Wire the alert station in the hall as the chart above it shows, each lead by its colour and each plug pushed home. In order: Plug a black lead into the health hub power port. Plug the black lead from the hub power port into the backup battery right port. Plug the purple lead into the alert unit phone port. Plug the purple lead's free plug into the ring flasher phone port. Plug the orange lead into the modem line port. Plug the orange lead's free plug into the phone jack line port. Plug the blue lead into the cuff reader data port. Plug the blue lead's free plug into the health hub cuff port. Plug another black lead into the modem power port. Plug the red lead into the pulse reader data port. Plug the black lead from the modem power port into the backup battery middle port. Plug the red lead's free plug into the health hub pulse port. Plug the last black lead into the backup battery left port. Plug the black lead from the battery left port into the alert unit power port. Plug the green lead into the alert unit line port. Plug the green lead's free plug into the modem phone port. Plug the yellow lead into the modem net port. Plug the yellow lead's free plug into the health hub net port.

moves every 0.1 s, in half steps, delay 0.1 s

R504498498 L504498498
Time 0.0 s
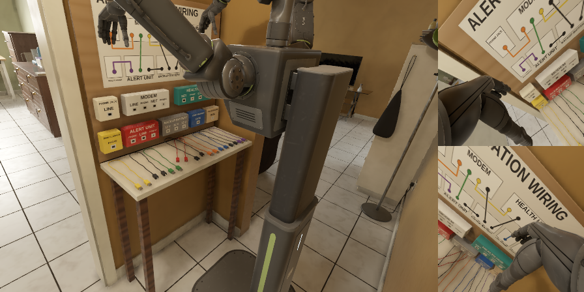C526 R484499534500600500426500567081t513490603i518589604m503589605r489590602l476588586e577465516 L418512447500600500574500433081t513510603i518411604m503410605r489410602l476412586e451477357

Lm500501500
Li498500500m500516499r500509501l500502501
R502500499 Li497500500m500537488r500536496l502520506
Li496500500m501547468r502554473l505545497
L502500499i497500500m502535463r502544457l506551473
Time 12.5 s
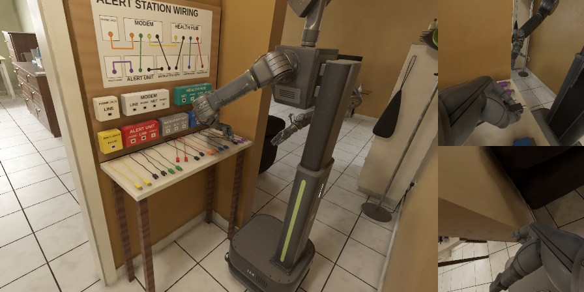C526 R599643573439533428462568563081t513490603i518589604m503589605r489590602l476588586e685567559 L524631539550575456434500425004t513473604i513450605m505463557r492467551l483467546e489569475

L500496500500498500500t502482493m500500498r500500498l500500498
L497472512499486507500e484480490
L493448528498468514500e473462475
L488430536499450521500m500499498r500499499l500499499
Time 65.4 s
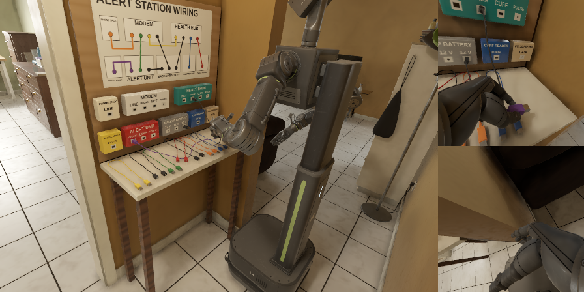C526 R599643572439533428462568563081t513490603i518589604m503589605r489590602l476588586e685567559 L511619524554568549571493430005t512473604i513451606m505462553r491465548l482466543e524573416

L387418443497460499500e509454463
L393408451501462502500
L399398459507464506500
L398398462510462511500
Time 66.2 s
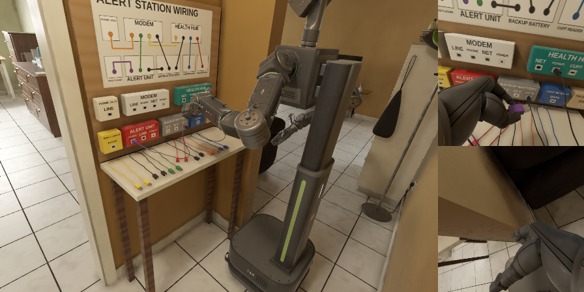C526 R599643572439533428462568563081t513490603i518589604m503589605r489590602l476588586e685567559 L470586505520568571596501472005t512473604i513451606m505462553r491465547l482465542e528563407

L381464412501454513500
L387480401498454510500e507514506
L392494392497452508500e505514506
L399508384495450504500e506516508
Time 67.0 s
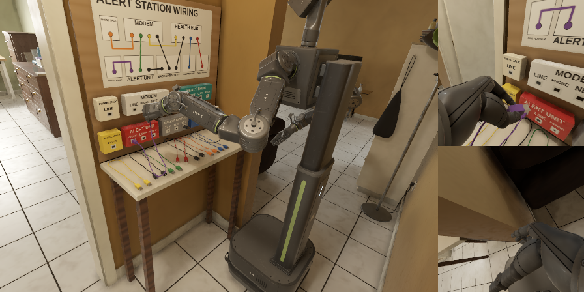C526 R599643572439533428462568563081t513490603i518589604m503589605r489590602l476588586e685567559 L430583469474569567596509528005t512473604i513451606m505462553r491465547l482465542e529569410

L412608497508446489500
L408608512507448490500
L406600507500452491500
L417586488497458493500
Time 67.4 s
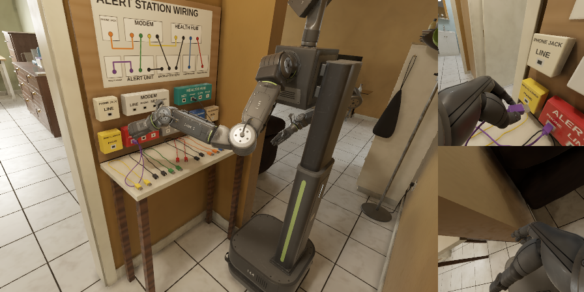C526 R599643572439533428462568563081t513490603i518589604m503589605r489590602l476588586e685567559 L414601465457568560582501557005t512473604i513451606m505462553r491465547l482465542e522581426

L432574477495464494500
L453564489495476498500
L469556510
L483536517
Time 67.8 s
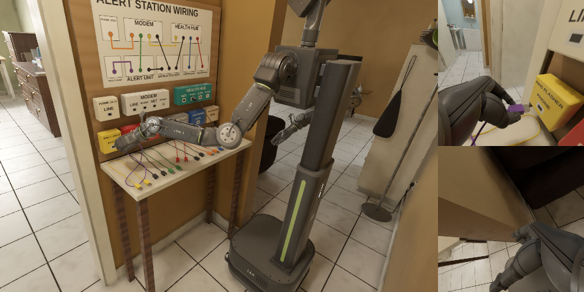C526 R599643572439533428462568563081t513490603i518589604m503589605r489590602l476588586e685567559 L400615461448570548567499574005t512473604i513451606m505462553r491465547l482465542e513585442

hold
hold
hold
hold
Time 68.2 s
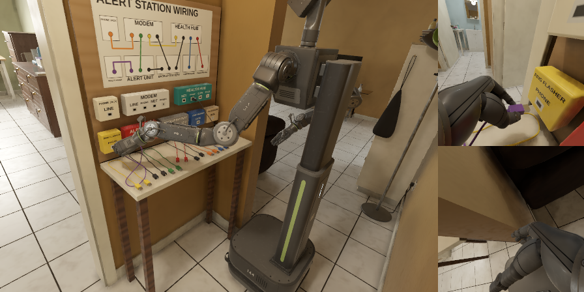C526 R599643572439533428462568563081t513490603i518589604m503589605r489590602l476588586e685567559 L398620464447571547566500575005t512473604i513451606m505462553r491465547l482465542e511586446

hold
hold
L503498501
hold
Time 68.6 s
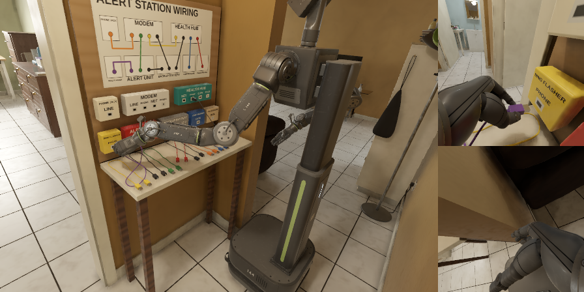C526 R599643572439533428462568563081t513490603i518589604m503589605r489590602l476588586e685567559 L398620464447571547566500575005t512473604i513451606m505462553r491465547l482465542e511586446

hold
hold
hold
L502498499
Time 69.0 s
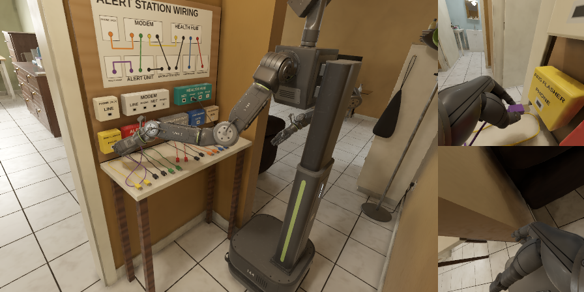C526 R599643572439533428462568563081t513490603i518589604m503589605r489590602l476588586e685567559 L398620464447571547566500575005t512473604i513451606m505462553r491465547l482465542e511586446

L500498500500498500500
L491498509504492505500
L483498519508486507500
L482498522
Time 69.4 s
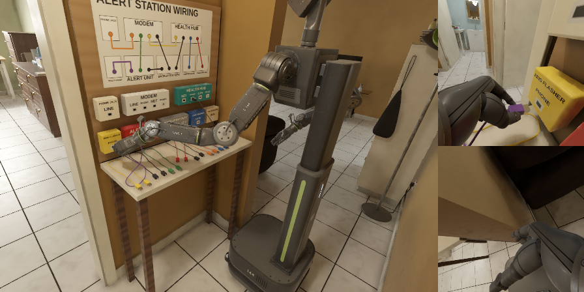C526 R599643572439533428462568563081t513490603i518589604m503589605r489590602l476588586e685567559 L397620464446570546565500576005t512473604i513451606m505462553r491465547l482465542e510586448

L486498518504494503500e488496521
hold
hold
hold
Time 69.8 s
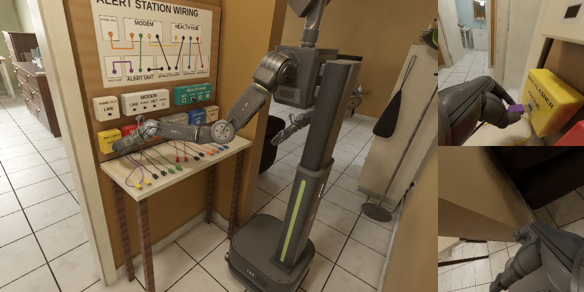C526 R599643573439533428462568563081t513490603i518589604m503589605r489590602l476588586e685567559 L394620467442567545561499579005t512473604i513451606m505462553r491465547l482465542e508586453

L500498500
L498500501
L497500504
L495498504
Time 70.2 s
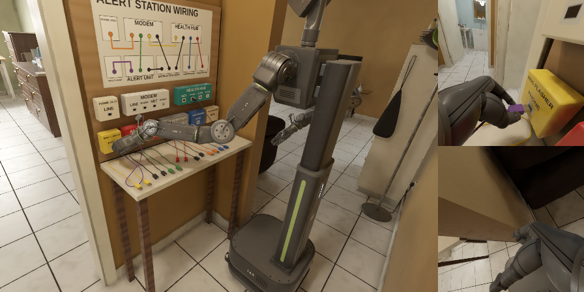C526 R599643572439533428462568563081t513490603i518589604m503589605r489590602l476588586e685567559 L394620467442567546561499579005t512473604i513451606m505462553r491465547l482465542e508586453

L494498507500496500500
L495498509500492500500
hold
hold
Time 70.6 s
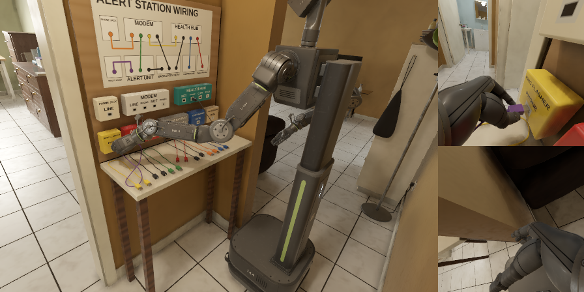C526 R599643572439533428462568563081t513490603i518589604m503589605r489590602l476588586e685567559 L393620468441567544559499581004t511473604i513451606m505462553r491465547l482465542e507586455

hold
L494500507498494501500t505479492i504523490r500499500
L491498513497490499500
L489498519497488499500
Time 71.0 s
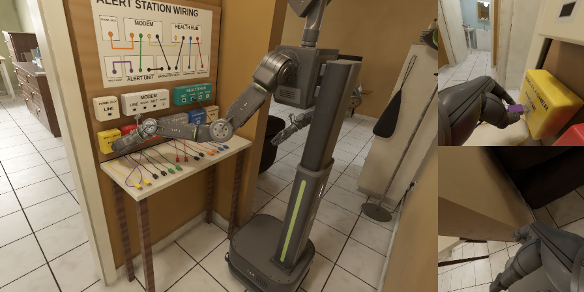C526 R599643572439533428462568563081t513490603i518589604m503589605r489590602l476588586e685567559 L392620469440567543557499582004t510473604i513451606m505462553r491464547l482465542e507586457

L489498519497488499500
L488500517497490499500
L488500517500492500500t508480493i504525489
L489500514500496500500
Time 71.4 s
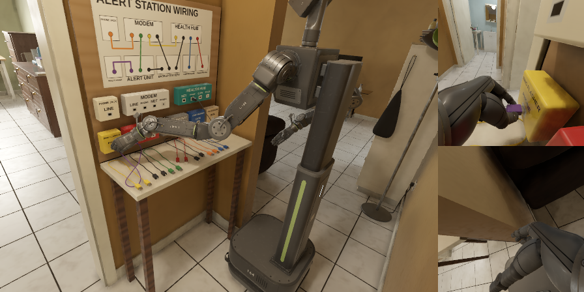C526 R599643572439533428462568563081t513490603i518589604m503589605r489590602l476588586e685567559 L391619470437569537551500586003t508471603i514450606m505462553r492464547l482465542e505585462

hold
hold
Lt510481493i505525489
hold
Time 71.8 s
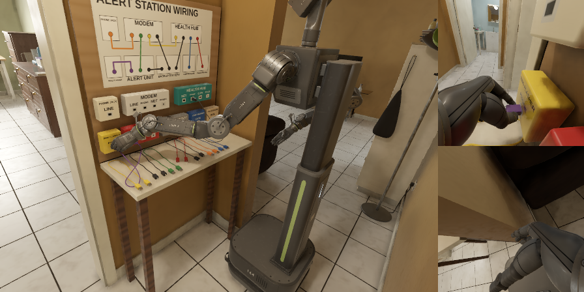C526 R599643572439533428462568563081t513490603i518589604m503589605r489590602l476588586e685567559 L391619471437569536549500587003t508471603i513449606m505462553r492464547l482465542e504585463

L496502506t508485495i503519492
L500502504t503495499i501507498
L503502501t500501500i500499500
L504502498t500502500
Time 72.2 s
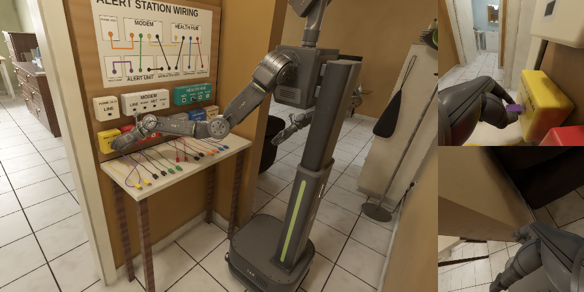C526 R599643572439533428462568563081t513490603i518589604m503589605r489590602l476588586e685567559 L391619471437569536549500587004t508471603i513448607m505462553r492464547l482465542e504585463

Lt500502500i500499500
L505498497t500503500i500499499
L507494497t501506500i500495499m500500501r500501501l500500501
L512488492t503509500i500491498m500499503l501502502
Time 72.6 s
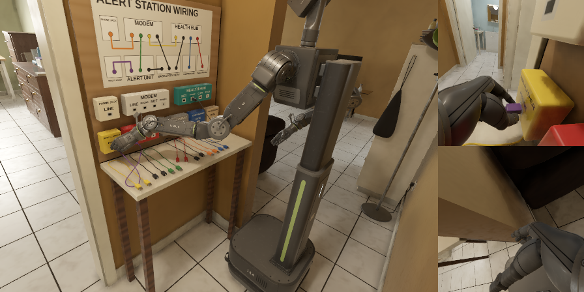C526 R599643572439533428462568563081t513490603i518589604m503589605r489590602l476588586e685567559 L391620471437569536550500587008t508474604i513445606m505462553r492464547l482465542e505586463

L517482490t503506501i500493499m500500504r500502505l500501503
L525476486t503503501i500498500m500501506r500501503l500502505
L529472482m500502506r500501506l500501504
L534466478i500502500m500501504l500500503
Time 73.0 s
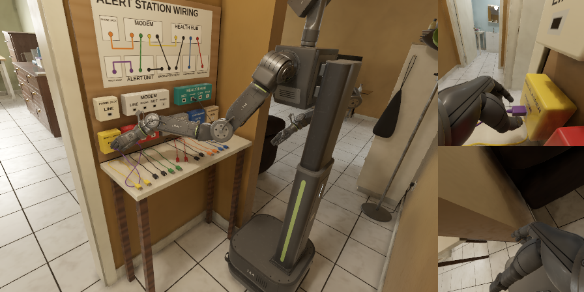C526 R599643572439533428462568563081t513490603i518589604m503589605r489590602l476588586e685567559 L394616469437569536550500587018t511481604i513439605m505463559r492466551l482467547e508587461

L541462474l501500501
L551460467m500500501r500500502l501500501e544518453
L563458468497504504500r500500501e552518447
L568448512494518511500l500500501e558518455
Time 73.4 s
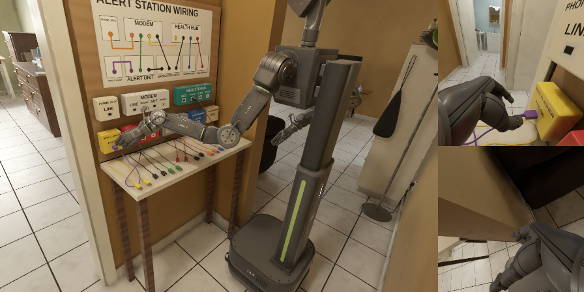C526 R599643572439533428462568563081t513490603i518589604m503589605r489590602l476588586e685567559 L402610464437569536549500587017t512481605i513440605m505463562r492466555l482467549e514590455

L570438564489532519500l500500501e557518467
L571434604487542524500e551514476
L573434618486546526500e543512480
L575438617486546526500e539506480
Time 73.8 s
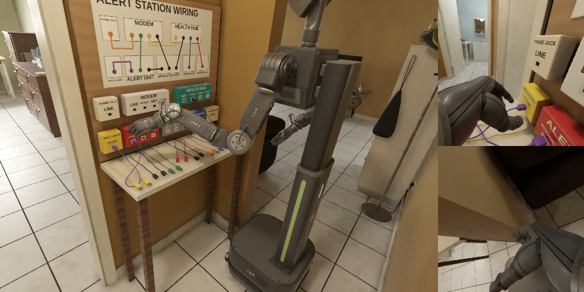C526 R599643572439533428462568563081t513490603i518589604m503589605r489590602l476588586e685567559 L415598476437565543564513575017t512481605i513440605m505464562r492466555l482467550e524594448

L579440613486546526500e534504478
L583440611488546526500e528500476
L587442610489546527500e520498477
L589440611489546529500e514496478
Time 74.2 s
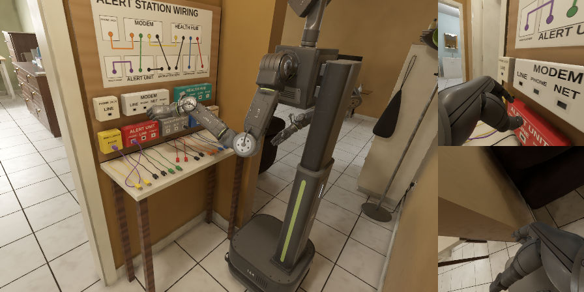C526 R599643572439533428462568563081t513490603i518589604m503589605r489590602l476588586e685567559 L429587497440559554579531553017t512481605i513440605m505464562r492466555l482467550e531595445

L589442611489548529500
L590442612491548528500
L592446611491548528500
L595456612491548528500e483494497
